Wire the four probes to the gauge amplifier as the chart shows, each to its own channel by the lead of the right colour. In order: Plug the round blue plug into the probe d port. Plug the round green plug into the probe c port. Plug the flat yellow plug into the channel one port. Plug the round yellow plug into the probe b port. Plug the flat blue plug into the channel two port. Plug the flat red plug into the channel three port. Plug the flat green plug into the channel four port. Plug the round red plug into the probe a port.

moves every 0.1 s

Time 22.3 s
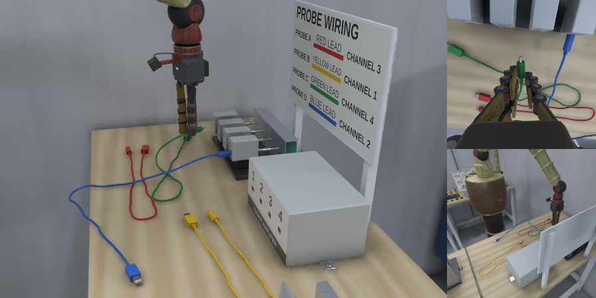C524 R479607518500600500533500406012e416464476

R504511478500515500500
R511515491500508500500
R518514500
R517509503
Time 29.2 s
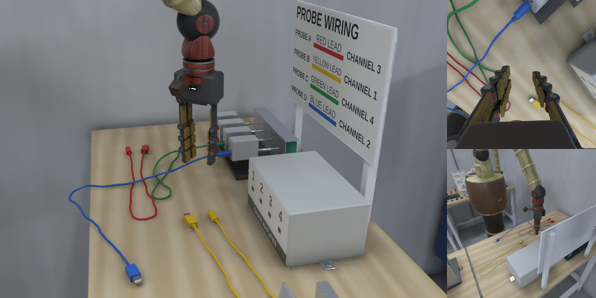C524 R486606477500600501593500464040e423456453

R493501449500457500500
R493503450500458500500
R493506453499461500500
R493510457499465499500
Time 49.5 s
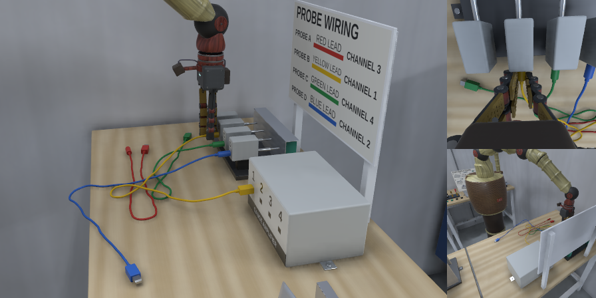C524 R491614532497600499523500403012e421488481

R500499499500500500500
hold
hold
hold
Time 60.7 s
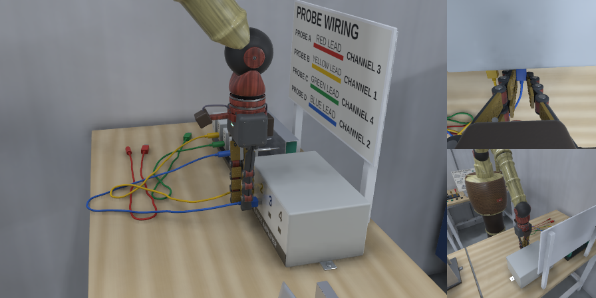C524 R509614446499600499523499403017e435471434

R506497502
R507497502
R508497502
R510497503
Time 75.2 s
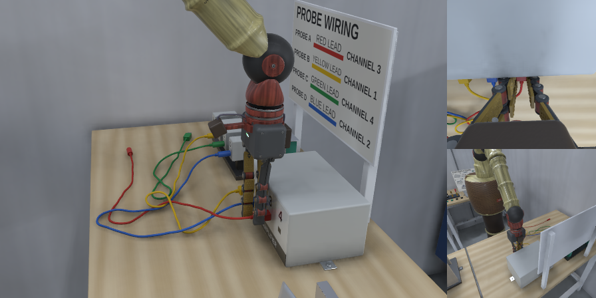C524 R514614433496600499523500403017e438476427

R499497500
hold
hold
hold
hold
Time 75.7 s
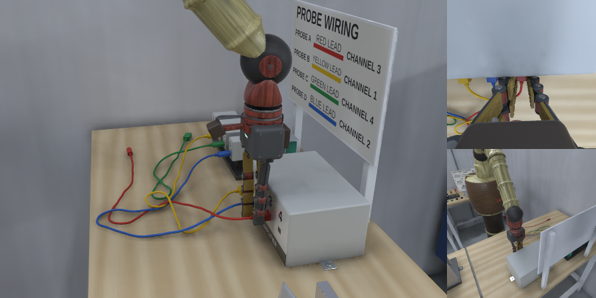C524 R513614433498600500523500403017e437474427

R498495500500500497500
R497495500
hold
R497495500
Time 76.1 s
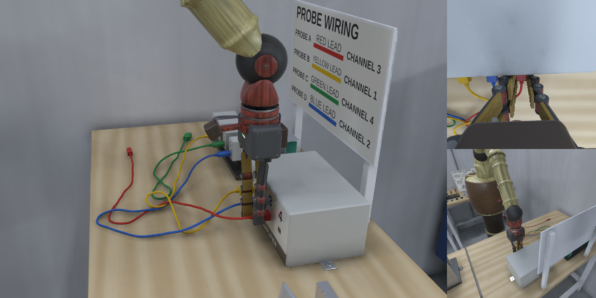C524 R513614433500600500523500403017e436472427

hold
hold
R498498500
hold
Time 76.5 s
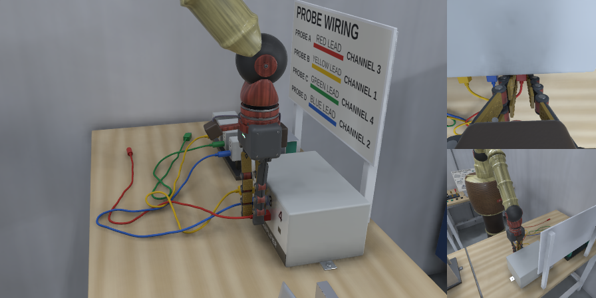C524 R513614433500600500523500403017e436472427

hold
hold
R499498500
hold
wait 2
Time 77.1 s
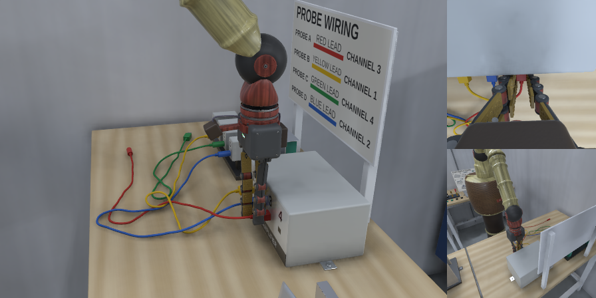C524 R513614433500600500523500403017e436472427

R499498500500500500514
hold
hold
hold
hold
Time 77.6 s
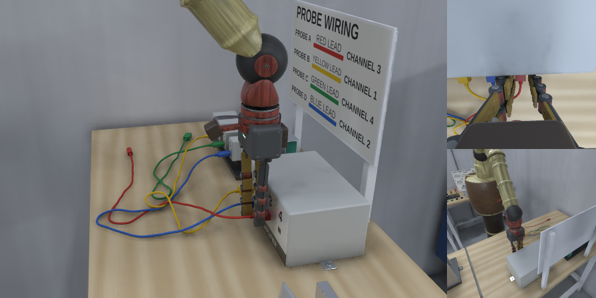C524 R513614433500600500523500403028e436472427

R498498501
R497496501
R495488500
R493479502500500500509
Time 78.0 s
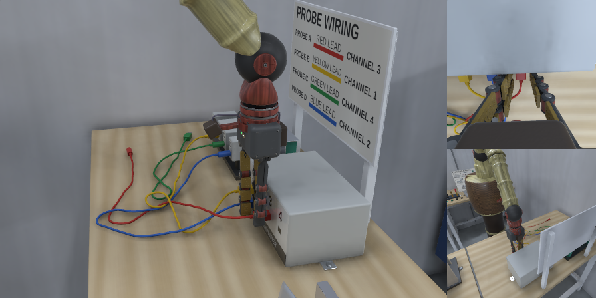C524 R513613433500600500523500403031e436470427

R490476511
R487479524500499500500
R483486541500496500500
R481491554500492501500
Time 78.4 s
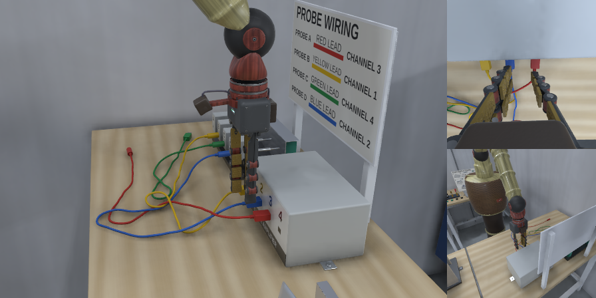C524 R508605443501600500526500403038e432462432

R480496561500486501500
R480497562500482500500
R479499561500481500500
R479498561501481500500
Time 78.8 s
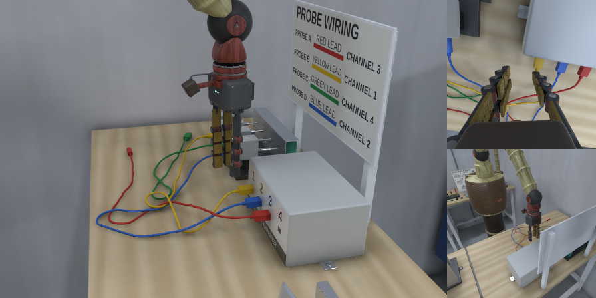C524 R501604468500600499547499412040e428460447

R480499561501480500500
R480499561501480500500
R480499561500480501500
R480499561501481500500
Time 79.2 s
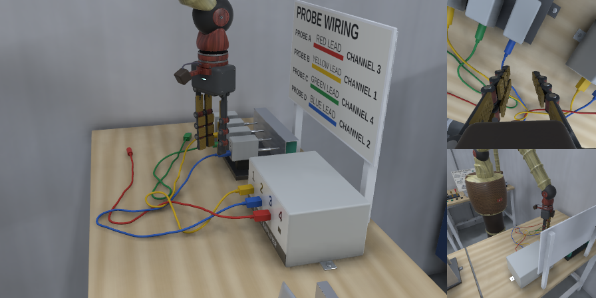C524 R493605494500600499570500429040e423462462

R480498561501481500500
R479499560501480500500
R481498561501480500500
R480499560501481500500
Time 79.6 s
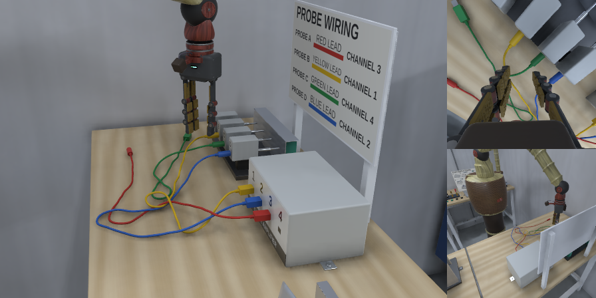C524 R485605521500600499588500452040e418467476

R480500560501481500500
R481502558501481500500
R482506553501484500500
R484510546501489500500
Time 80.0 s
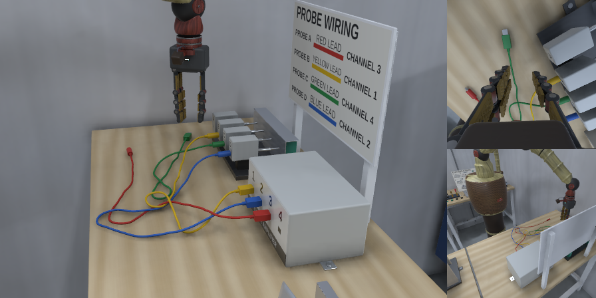C524 R478607546500600499597500477040e412476489

R488515535501493500500
R492518523
R495516512
R497511505
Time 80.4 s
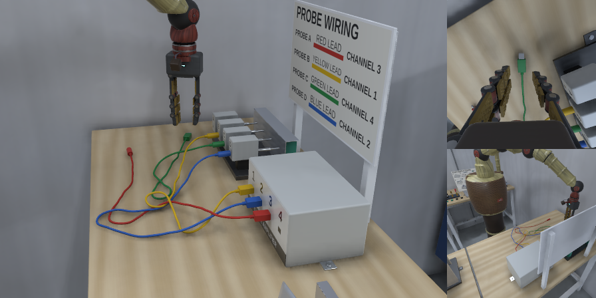C524 R474614558499600499599500483040e410488495

R499504501
hold
hold
hold
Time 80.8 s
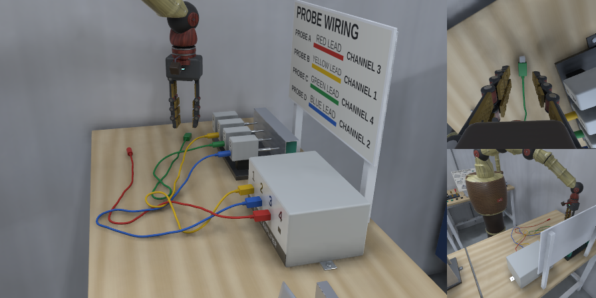C524 R474616558500600500598500483040e410490495

hold
hold
R500497497
R500497496
hold
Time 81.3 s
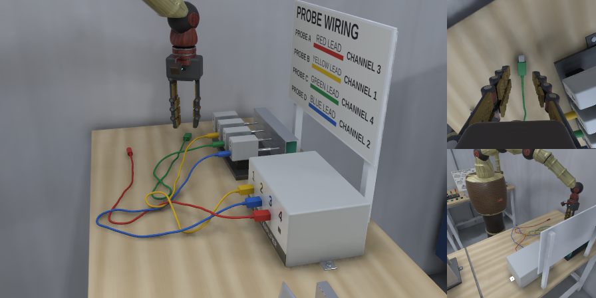C524 R474616558500600500598500483040e410490495

hold
hold
R498504496500500500491
R498510493
R498515492
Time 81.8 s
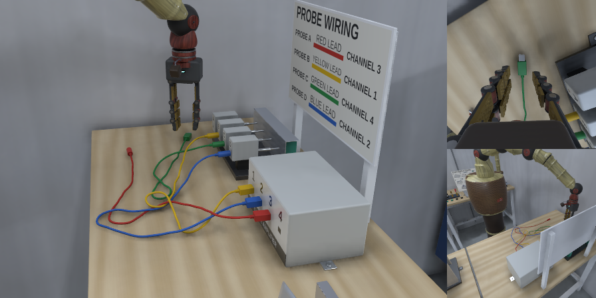C524 R474618557500600500598500483040e410491495

R499515495
R499513497
R499508499
R499504499
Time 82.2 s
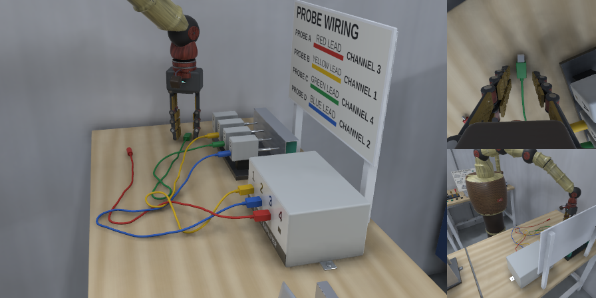C524 R474624556500600500598500482039e411496494

R499504498
R499501498501500500493
R499499498
hold
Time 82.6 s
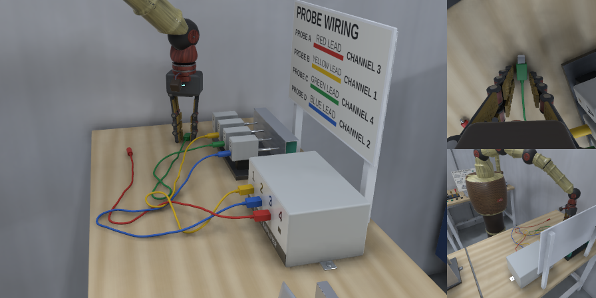C524 R474626556500600500598500482028e411497494

R499498498500500499472
hold
R499498499500500500500
R499497499
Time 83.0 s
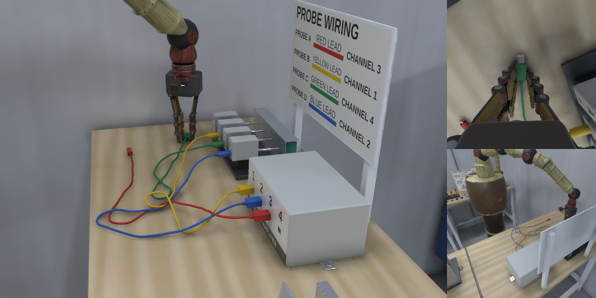C524 R474626556500600500598500482017e411497494

hold
hold
hold
hold
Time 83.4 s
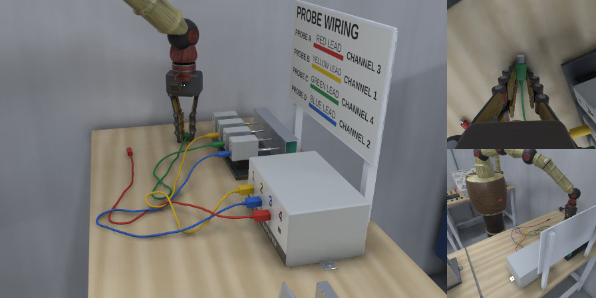C524 R474626556500600500598500482017e411497494

R499488497
R500478495
R501467493500501500500
R500465488500502500500
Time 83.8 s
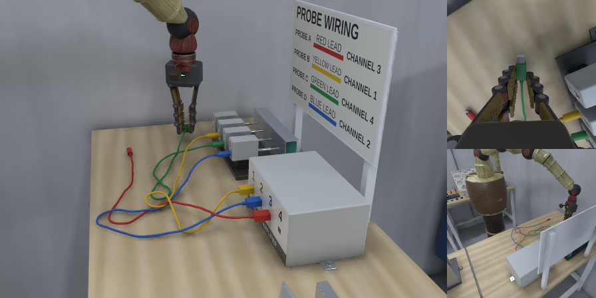C524 R474617554500600500598500482017e411489494

R502467481500503500500
R504472473500505501500
R507479462499508501500
R509484454499510501500
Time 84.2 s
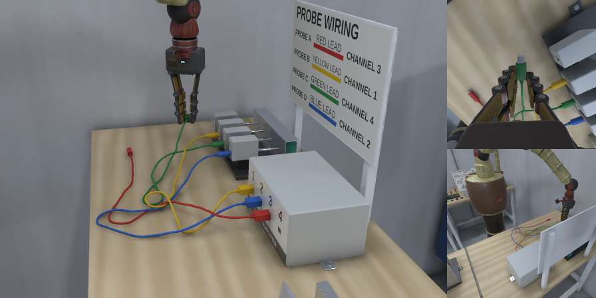C524 R476607542500600500596500473017e412474488

R510491446500513501500
R511495441500515500500
R512497437499516500500
R512497436499516500500
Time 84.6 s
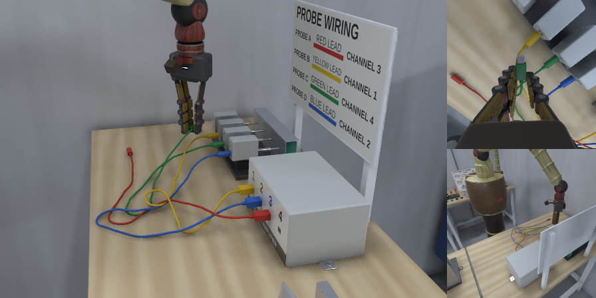C524 R481606518500600501588500453017e416464476

R512498436499516500500
R512499436499516500500
R512499436499516500500
R511499436499517500500
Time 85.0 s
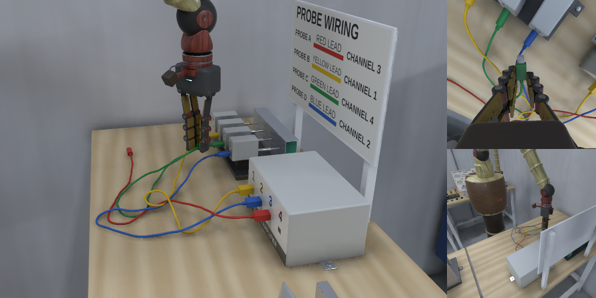C524 R485606494500600501577500436017e421459462

R512498437500517500500
R512498436500516500500
R512498436499516500500
R512498437499516500500
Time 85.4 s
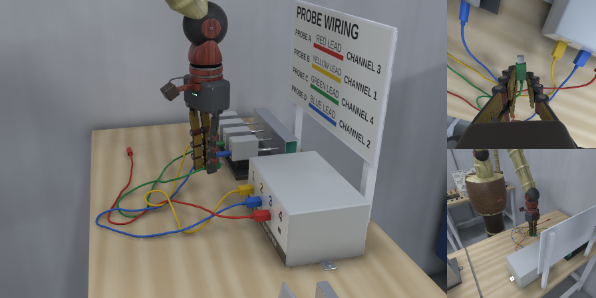C524 R491606465500600501556500417017e425456447

R511498437499516500500
R511499436499516500500
R512499437499516500500
R512499438500516500500
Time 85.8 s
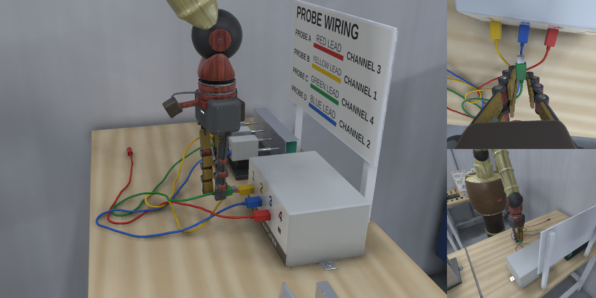C524 R496606438500600501536501407017e428455431

R512501443499513500500
R512502451499510500500
R512506464499506500500
R512509476
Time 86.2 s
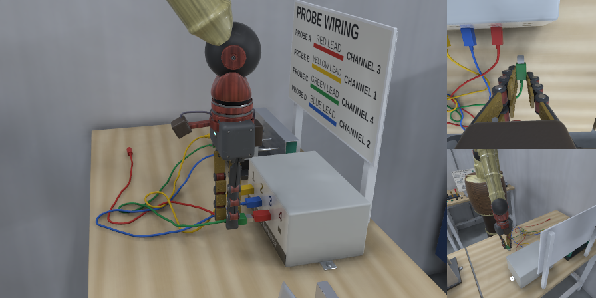C524 R501608420499600501524501403017e431459419

R515513490499501499500
R518514501
R517509505
R512503504
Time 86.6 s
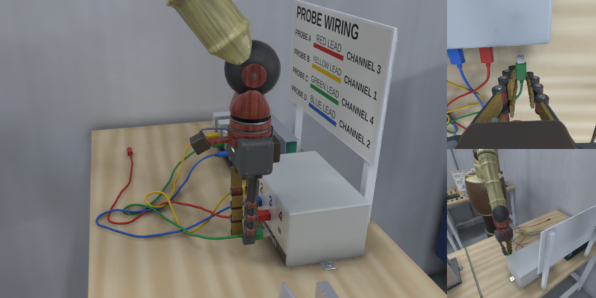C524 R509614418499600500523500403017e435468418

R506498502
R501497501
hold
hold
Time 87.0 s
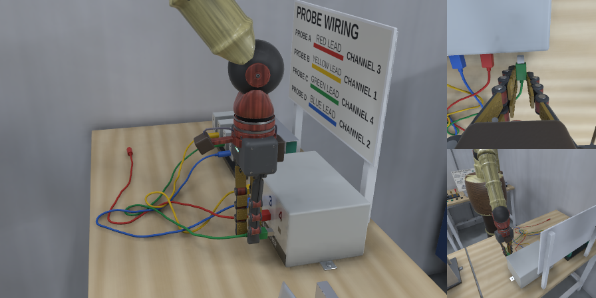C524 R510614418500600500523500403017e435469418

hold
hold
R498498501
R498498503
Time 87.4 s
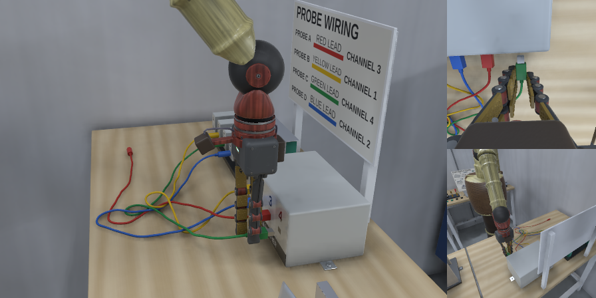C524 R510614419500600500523500403017e435469418

hold
hold
hold
R499498500
R501498501
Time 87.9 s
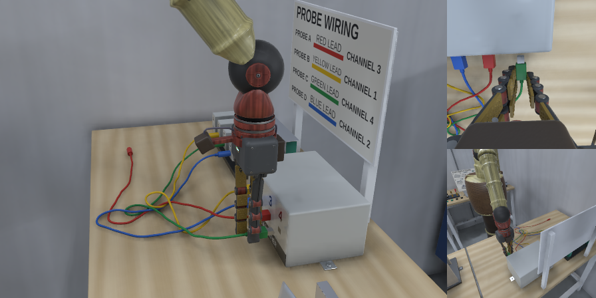C524 R510614419500600500523500403017e435469418

R503499501
R504499502
R503498502
R504497502
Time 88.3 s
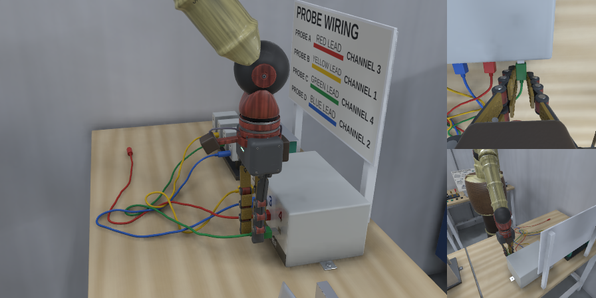C524 R512614420500600500523500403017e436471419

R504497502
R504498502
R504498501
R505498502
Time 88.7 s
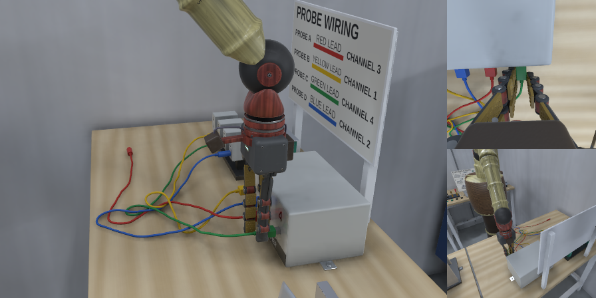C524 R514614420500600500523500403017e437472419

R506497502
R507497502
R507497502
R508497502
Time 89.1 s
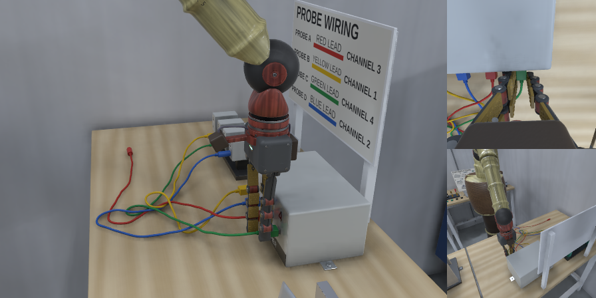C524 R515614421499600500523500403017e437474419

R509497503
R511496503
R509496502
R510495503
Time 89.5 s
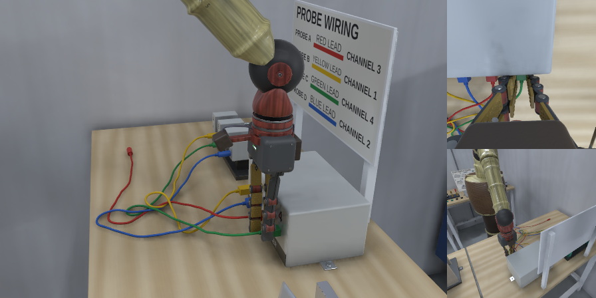C524 R516614421498600500523500403017e438476420

R512495503
R513495503
R499499500500500499500
hold
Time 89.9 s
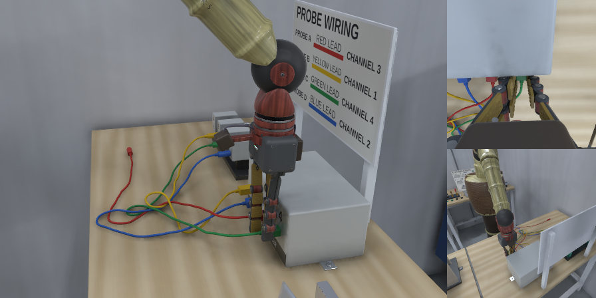C524 R516614421497600500523500403017e438477420

R499498501
hold
hold
hold
R498498500
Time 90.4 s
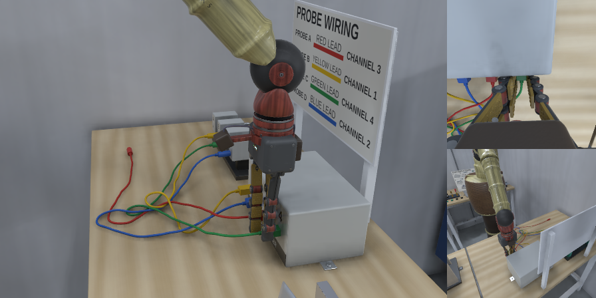C524 R516614421497600499523500403017e438476420

R496498500
hold
hold
R496498500500500500514
hold
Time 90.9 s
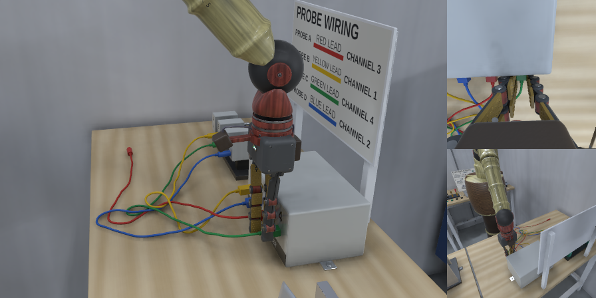C524 R516614421498600500523500403017e438474420

hold
hold
hold
hold
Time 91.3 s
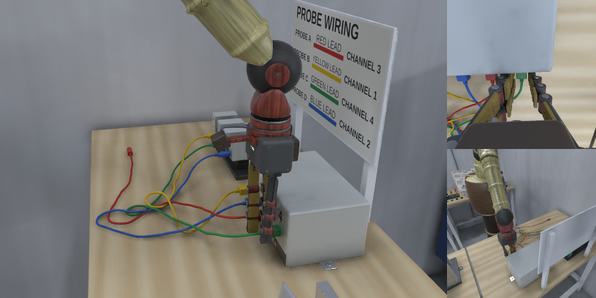C524 R515614421498600500523500403028e438474420

hold
hold
R499497500
R497490500
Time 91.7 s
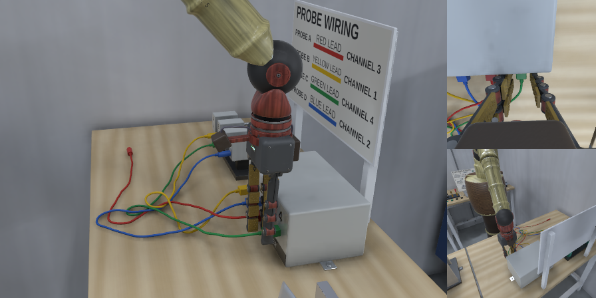C524 R516614421498600500523500403031e438474419

R494482501500500500505
R490478508
R483480517500499500500
R475484530500496500500
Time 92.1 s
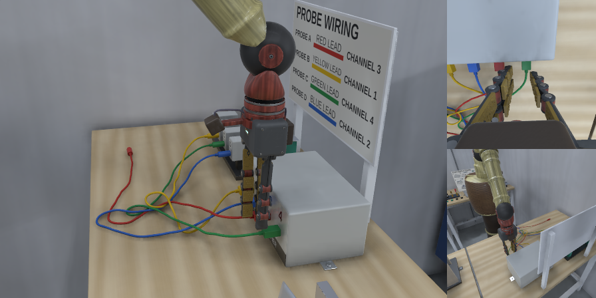C524 R513608423498600500523500403031e435466421

R468489541500492500500
R464494548500485500500
R463497550501479500500
R464499550501476500500
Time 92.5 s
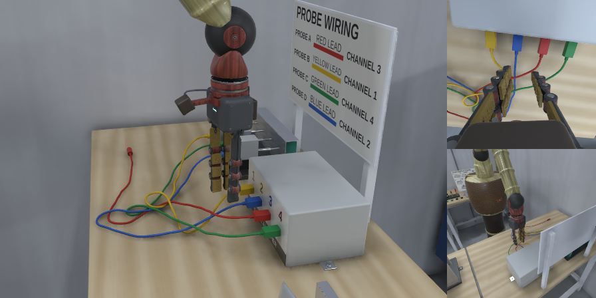C524 R498605443499600500542500409036e429457432

R464499550501476500500
R464499551501475500500
R463498551500475500500
R463499551500475500500
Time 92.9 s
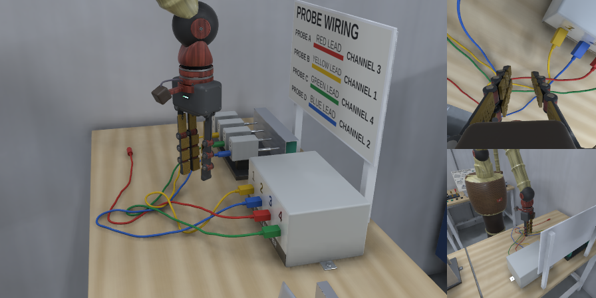C524 R484605464500600499572500430036e422452446

R463499550501475500500
R463499550501475501500
R465498550501476501500
R464499550501476501500
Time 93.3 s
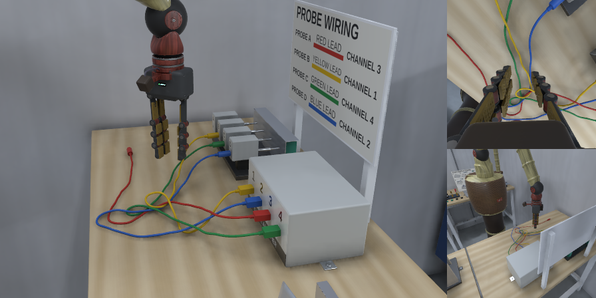C524 R469605486500600499592500460036e415449459

R464500549501475500500
R464499549501475500500
R464499549501475501500
R465499549501475501500
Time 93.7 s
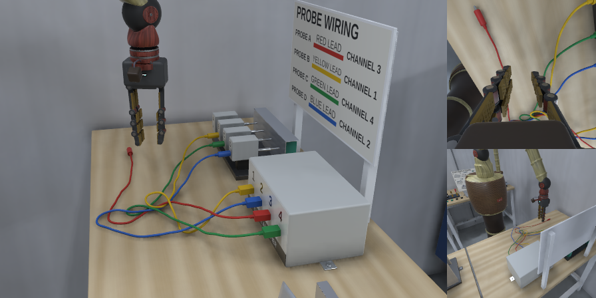C524 R454606507500600499600500496036e406449472

R466502548501477500500
R469506544501482500500
R472510537501487501500
R479515526501492501500
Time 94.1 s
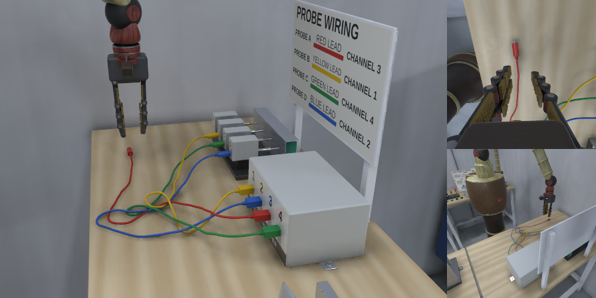C524 R443608525500600499598500521036e399452484

R486517518
R492516509
R496511505501500500500
hold
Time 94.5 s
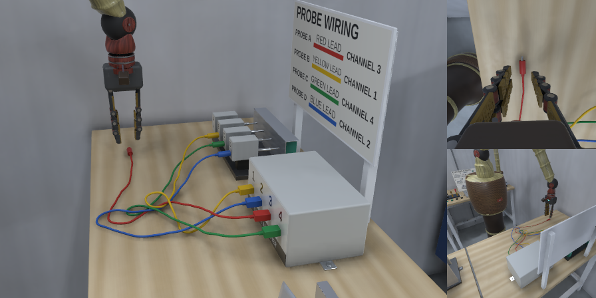C524 R438615532500600499597501526036e398458489

hold
R499498499
hold
hold
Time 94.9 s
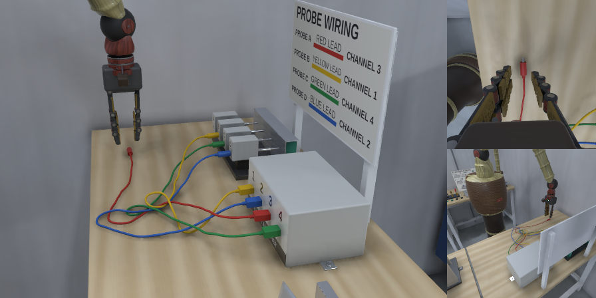C524 R437616533500600500596500526036e397459489

hold
R500498497
R501498497
hold
R500498498
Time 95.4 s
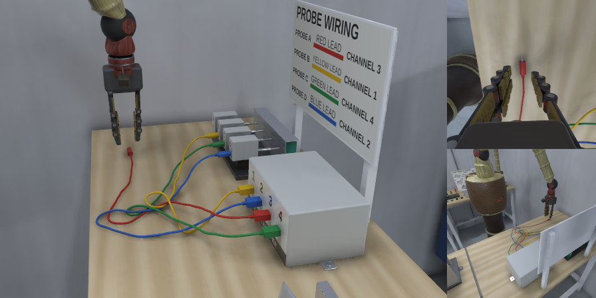C524 R437616532500600500597500526036e398459489

hold
hold
R500504496500500500491
R501511494
R501516494
